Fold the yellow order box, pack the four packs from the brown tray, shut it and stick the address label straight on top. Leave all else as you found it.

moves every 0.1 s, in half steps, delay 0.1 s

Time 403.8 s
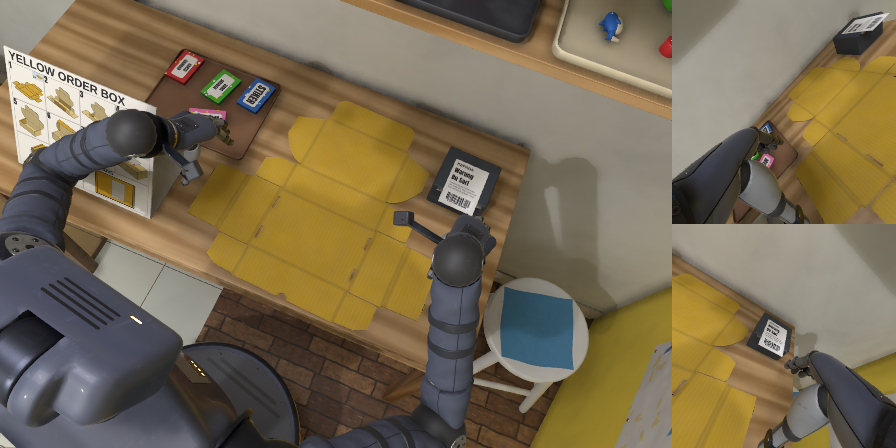C566 R566715336500600500560500580096t515488623i521606624m504606625r487607622l472604602e556722259 L452715379500600500440500420096t515512623i521394624m504394625r487393622l472396602e379721373

hold
R500494500 L500494500
R500482500e500482500 L500482500e500482500
R500466500e499466498 L500466500e499464498
R499454498e500456500 L499454498e501454502
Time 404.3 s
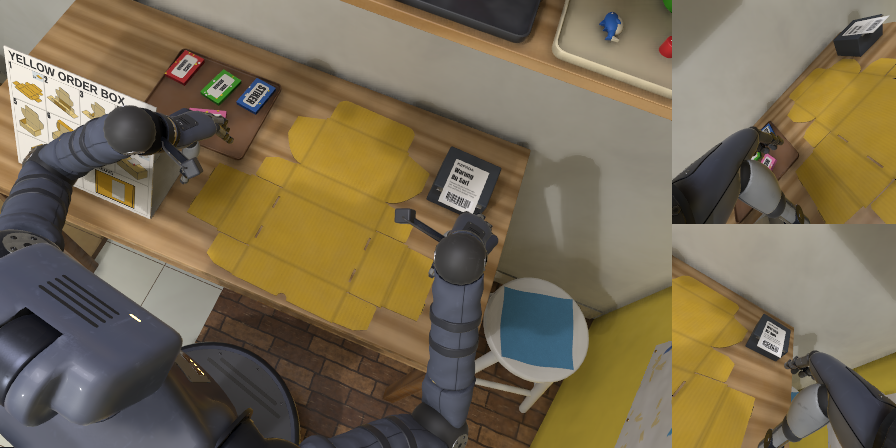C566 R566712336500600500560500580096t515488623i521606624m504606625r487607622l472604602e556720260 L452712379500600500440500420096t515512623i521394624m504394625r487393622l472396602e379719373

R499450498e502454503 L499450498e505456504
R500452500e502456503 L500452500e505456504
R499458503e501460502 L501458502e501460502
R498462501e500462500 L500464500e499462498
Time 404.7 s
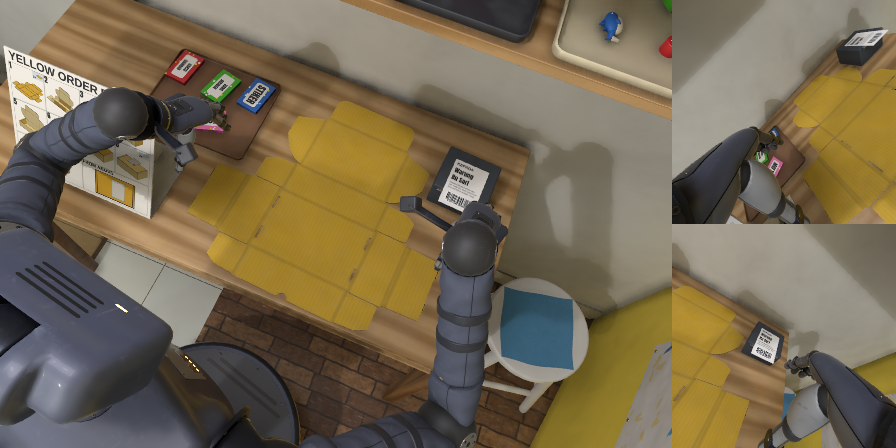C566 R566701336500600500560500580096t515488623i521606624m504606625r487607622l472604602e556710260 L452701379500600500440500420096t515512623i521394624m504394625r487393622l472396602e380709374

R499470498e497466495 L499472498e493466493
Re497482492 L499486498e491480494
Le495494496
L501500502
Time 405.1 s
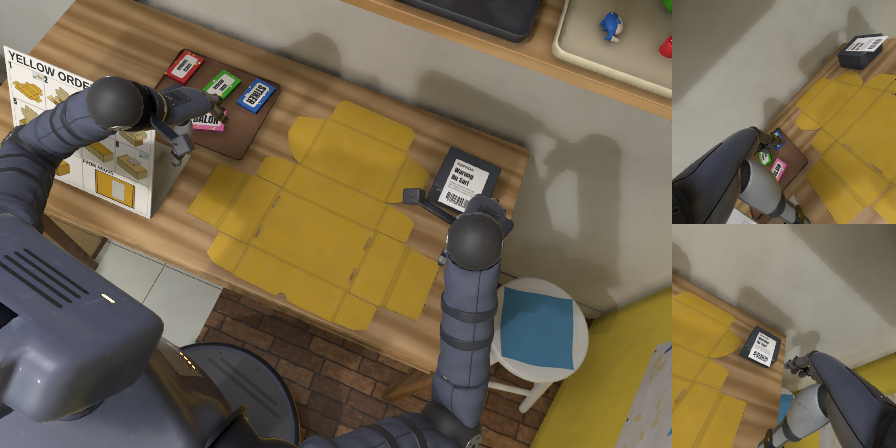C566 R566696336500600500560500580096t515488623i521606624m504606625r487607622l472604602e556703259 L452697379500600500440500420096t515512623i521394624m504394625r487393622l472396602e379702373

R501498502
hold
R498500497500498500500 L502500496500502500500
R482514478502486499500e509504459 L526512477502514499500e494488506
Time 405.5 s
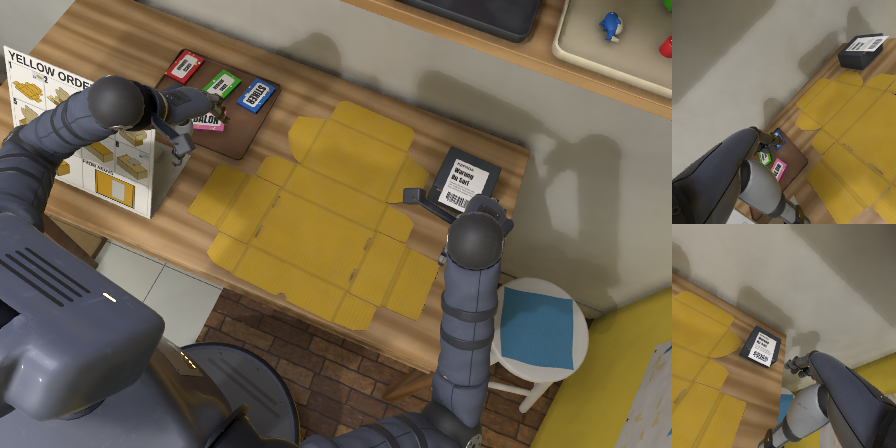C566 R566696336500600500560500580096t515488623i521606624m504606625r487607622l472604602e556703259 L452697379500600500440500420096t515512623i521394624m504394625r487393622l472396602e379702373

R463532457503472498500e509514421 L555526456502528496500e492476514
R456540445506466498500e497524409 L569534445504534495500e501476516
R453540444506464501500 L571538444504536495500e520498506
R453540444504462500500 L570540446501536494500e536522496
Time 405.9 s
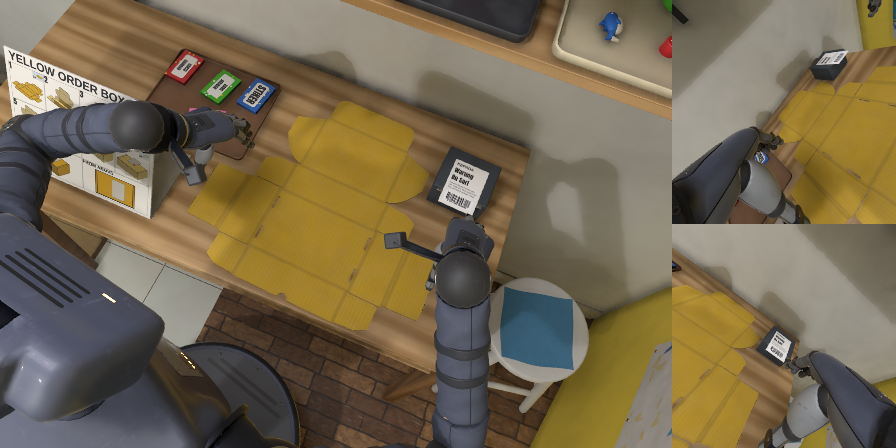C566 R558703327501600503542497591096t515488623i521606624m504606625r487607622l472604602e557706245 L464703370502600502425503434096t515512623i521394624m504394625r487393622l472396602e379699375

R454540446504464500500 L569540447501536494500
R455536451504466500500 L569538445503536493500
R458534456504468500500 L569536445503534493500
R465530463504474500500 L558530457502528496500
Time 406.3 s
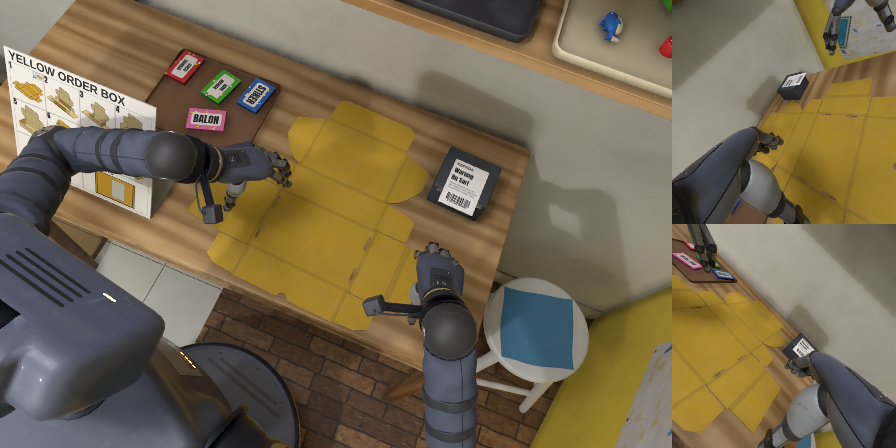C566 R548712316501600507515493599096t515488623i521606624m504606625r487607622l472604602e552711226 L479711358506600503410507457096t515512623i521394624m504394625r487393622l472396602e388704374

R476522473502480499500 L541522472501520497500
R486512485 L523510488501512497500
hold
R498500501 L500500500
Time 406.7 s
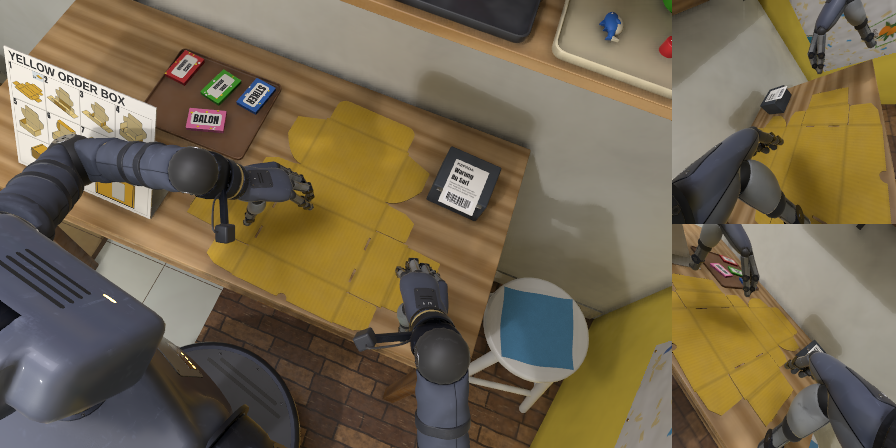C566 R543716311501600509504491600096t515488623i521606624m504606625r487607622l472604602e549711215 L487715353508600503405509470096t515512623i521394624m504394625r487393622l472396602e395708372

hold
hold
B499500504
R500500500500498500500 B498500511
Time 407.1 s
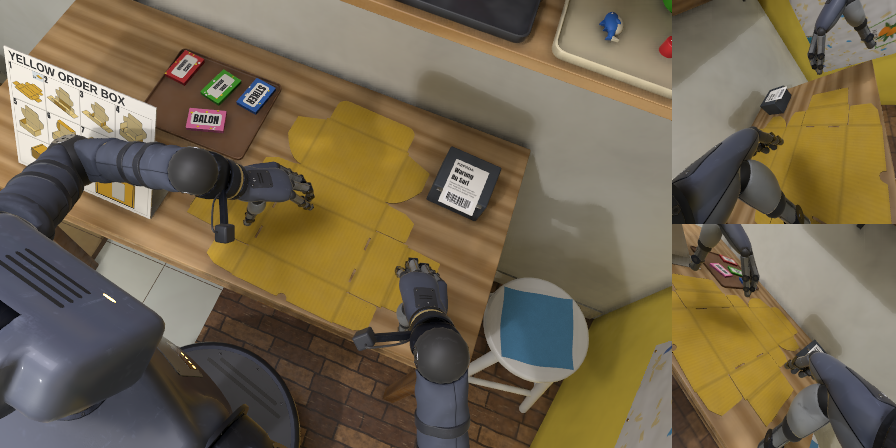C566 R543716311501600509504491600096t515488623i521606624m504606625r487607622l472604602e549711216 L487715353509600503405509469096t515512623i521394624m504394625r487393622l472396602e395708372

B496500520
R498498501 B494500529
B493500538
B492500545
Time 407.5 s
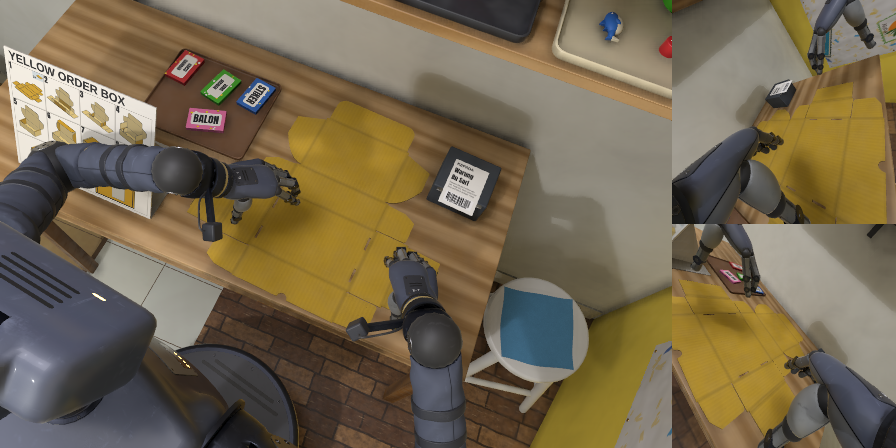C566 R538716317500600509496491600096t515488623i521606624m504606625r487607622l472604602e550711221 L479715355508600503408509463096t515512623i521394624m504394625r487393622l472396602e387708368

R498500501 L498500501 B490499552
B488499558
L497498499500498500500 B487499563
B487499568
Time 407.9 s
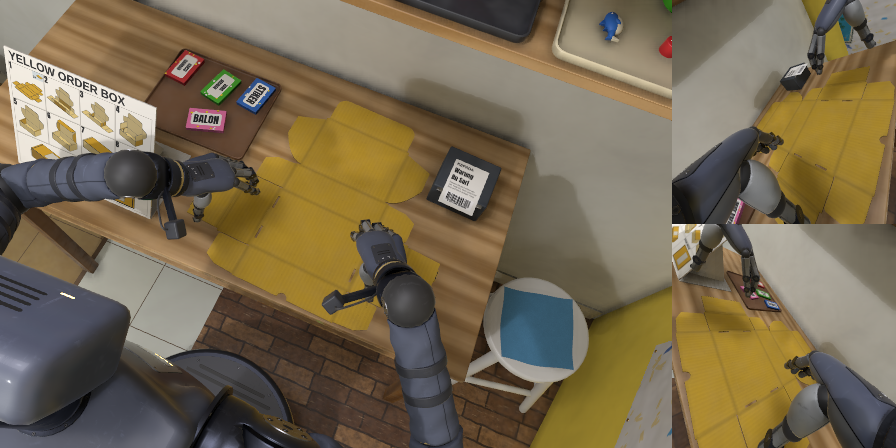C566 R524716330498600508479492597096t515488623i521606624m504606625r487607622l472604602e552711236 L460715357508600505415509448096t515512623i521394624m504394625r487393622l472396602e368708355

R500500500 B486499573
B485499576
B484499578
L498500498 B484499580
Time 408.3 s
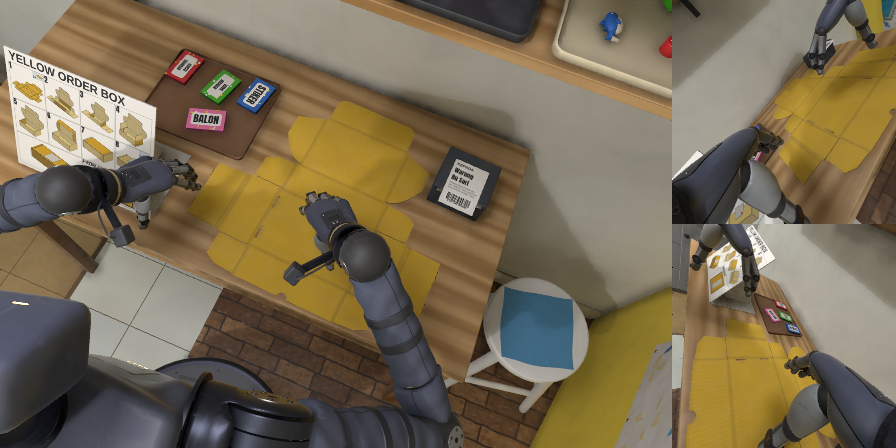C566 R502716343497600508458492590096t515488623i521606624m504606625r487607622l472604602e551711257 L434715355506600506430509429096t515512623i521394624m504394625r487393622l472396602e345708333

B484499580
B485499580
R500500500 B485499579
B485499577
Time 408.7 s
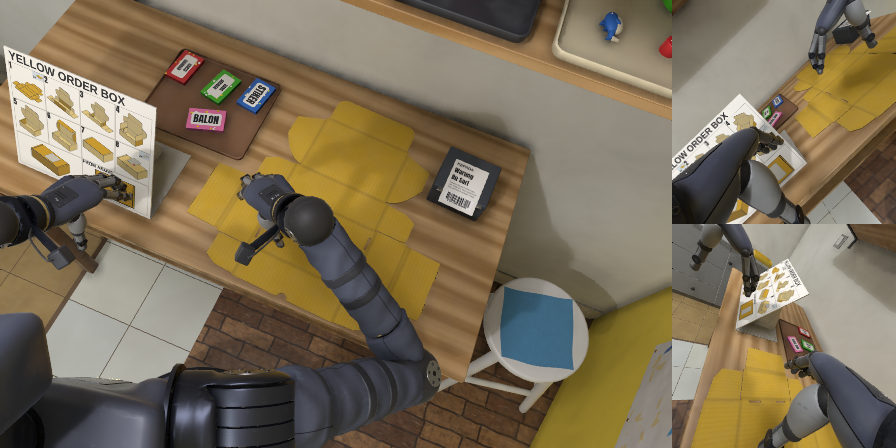C566 R476716351495600507437492577096t515488623i521606624m504606625r487607622l472604602e544711280 L406715345505600508449509414096t515512623i521394624m504394625r487393622l472396602e326708302

B485499573
B486499569
B487499564
L502500501 B489499558
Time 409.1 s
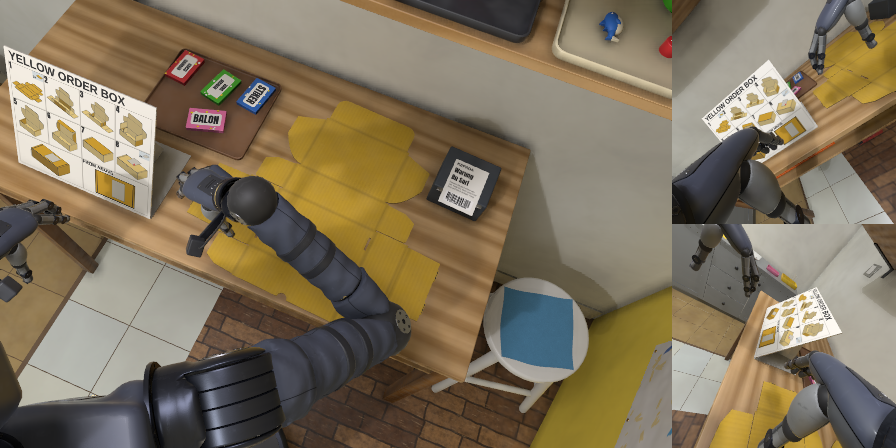C566 R451716352494600505421492561096t515488623i521606624m504606625r487607622l472604602e533711299 L385715331503600509470509405096t515512623i521394624m504394625r487393622l472396602e316708271

B490499552
B491499545
B493499537
B494499529
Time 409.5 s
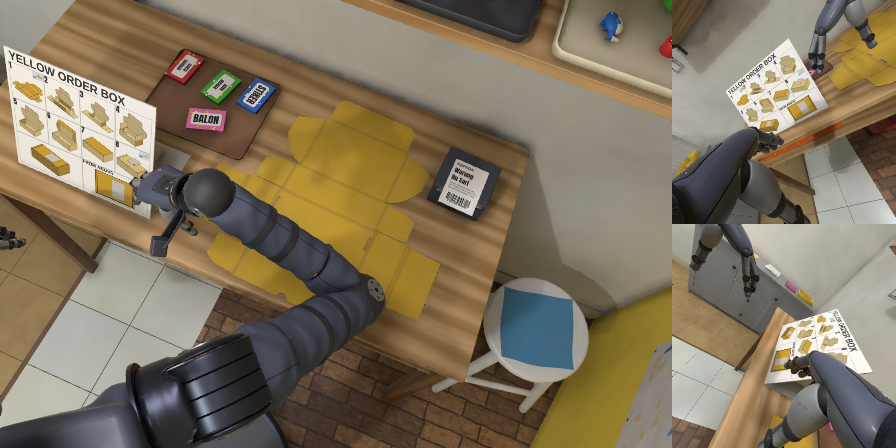C566 R434716350493600504413492548096t515488623i521606624m504606625r487607622l472604602e523711310 L372715319501600509485509402096t515512623i521394624m504394625r487393622l472396602e313708247

R502500501 L501500503 B496499522
B498499513
R503500502 L503500502500502500500 B498499503
B492500492
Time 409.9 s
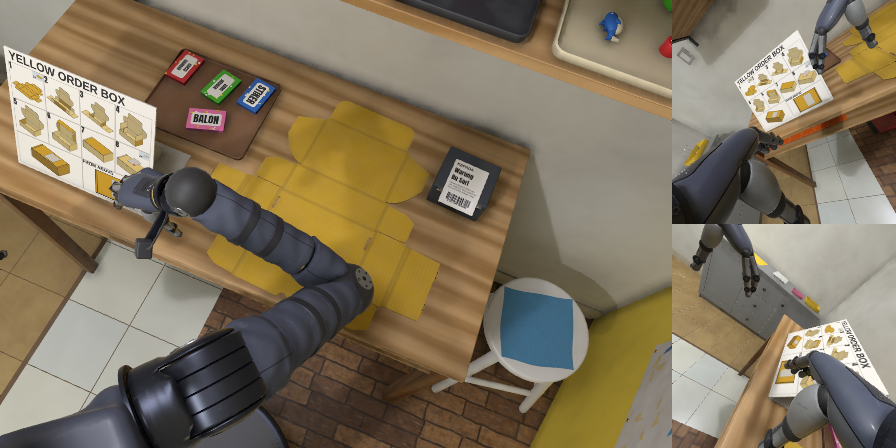C566 R428716348493600504410492543096t515488623i521606624m504606625r487607622l472604602e518711315 L368715314501600509490509401096t515512623i521394624m504394625r487393622l472396602e313708237

B481500478
B469501462
B457502447
R506496494 L505496496 B448503437
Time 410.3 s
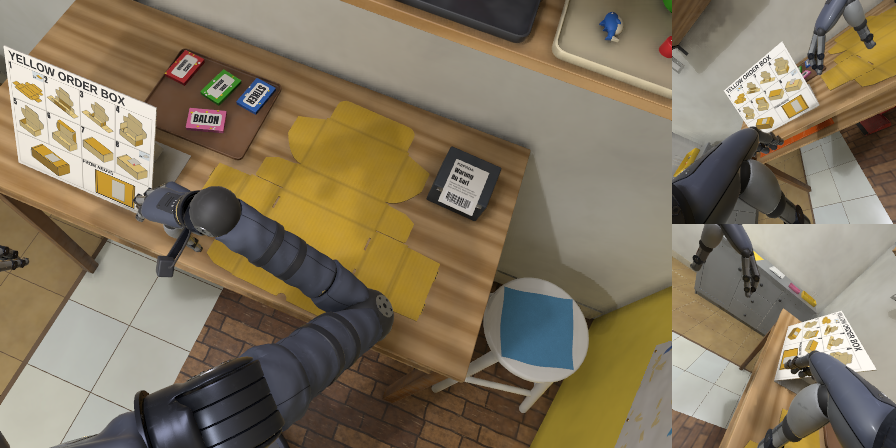C566 R442716340493600504414492550096t515488623i521606624m504606625r487607622l472604602e527711303 L379716310502600509482509402096t515512623i521394624m504394625r487393622l472396602e317708237

R505498496 L504498497 B442503431
R502498496500502500500 B439504427
B438504426
B440504429
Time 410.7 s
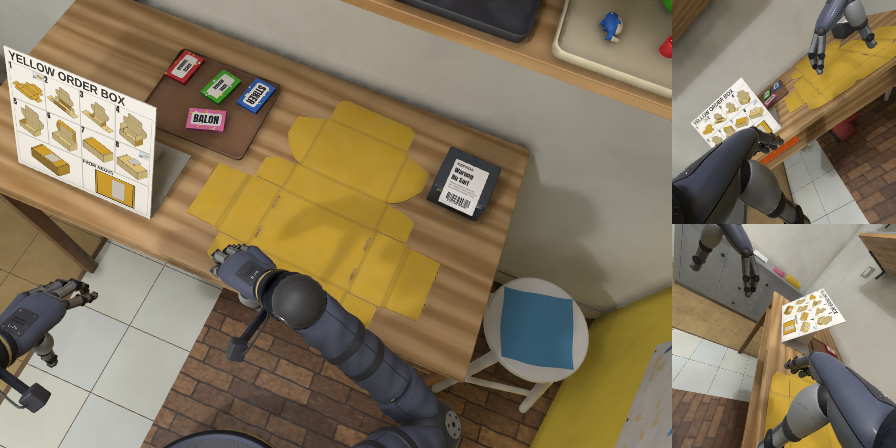C566 R477716311494600506427492568096t515488623i521606624m504606625r487607622l472604602e550711259 L408715296503600508462509408096t515512623i521394624m504394625r487393622l472396602e332708238

B444504434
B451503442
B460503455
R495502505 B472502468
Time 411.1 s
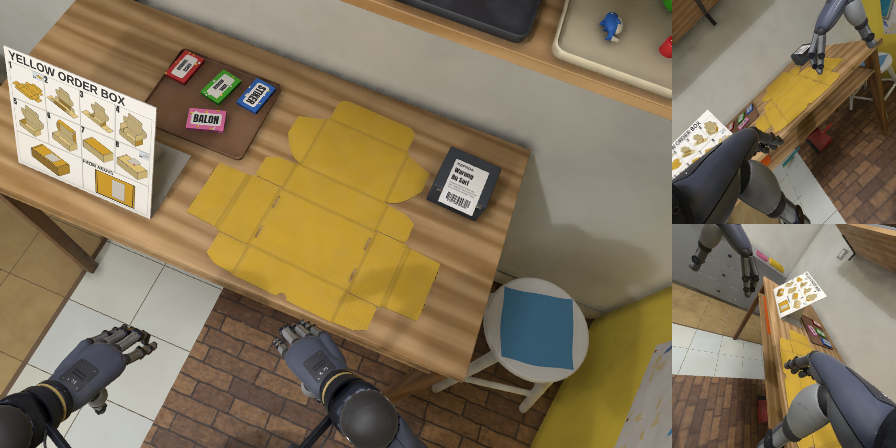C566 R501715279495600507441491580096t515488623i521606624m504606625r487607622l472604602e564711212 L432715277505600508445509417096t515512623i521394624m504394625r487393622l472396602e346708235

B484501484
R495502508500498500500 L496502506 B498501494
B512501487
R500502506 B526500469
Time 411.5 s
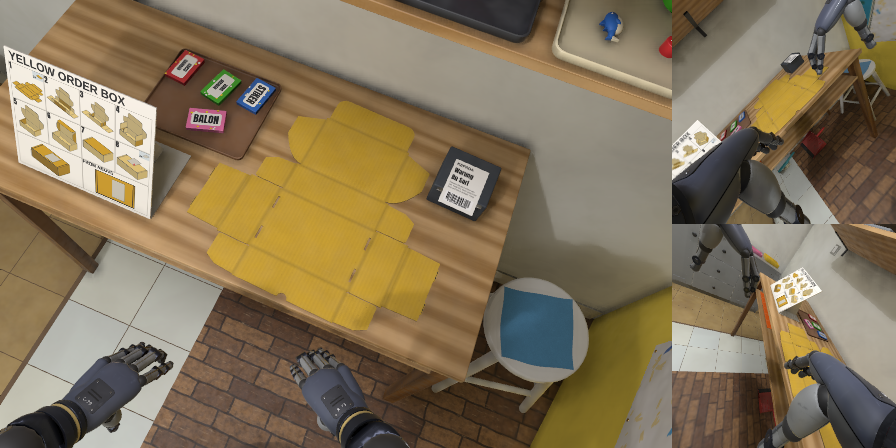C566 R506715271495600508444491583096t515488623i521606624m504606625r487607622l472604602e566711197 L436715273505600508441509420096t515512623i521394624m504394625r487393622l472396602e350708234

R504504504 L504504506 B539499451
R508504504 B548498440
L506502504 B554498434
B555497433
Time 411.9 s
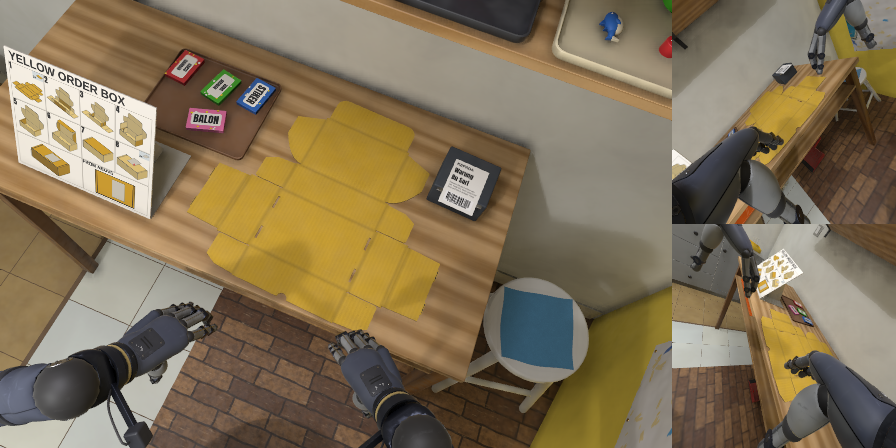C566 R523716280497600508457491590096t515488623i521606624m504606625r487607622l472604602e571711197 L454715292507600506429509430096t515512623i521394624m504394625r487393622l472396602e361708261

R500500498500502500500 B552497435
B546498443
B536499457
R497498497 L497498497 B522499472
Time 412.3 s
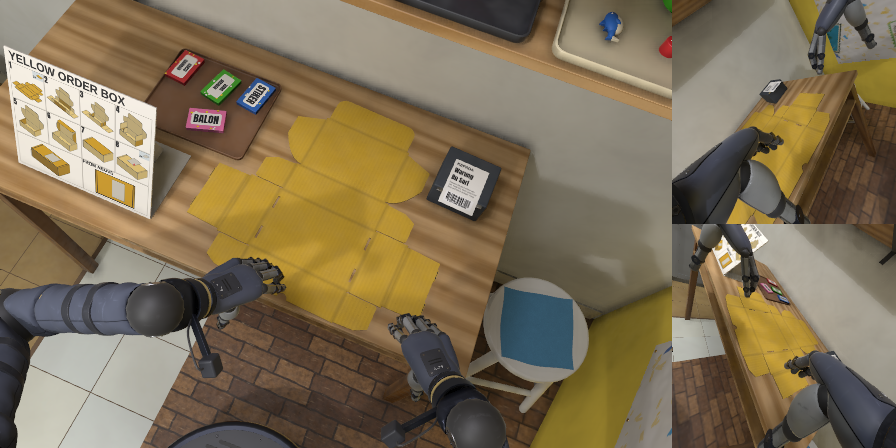C566 R545716287498600509475491596096t515488623i521606624m504606625r487607622l472604602e577711196 L480716311507600505418509444096t515512623i521394624m504394625r487393622l472396602e383708299

R495496497 B509500487
R494496495 L492496494
hold
R498500501500498500500
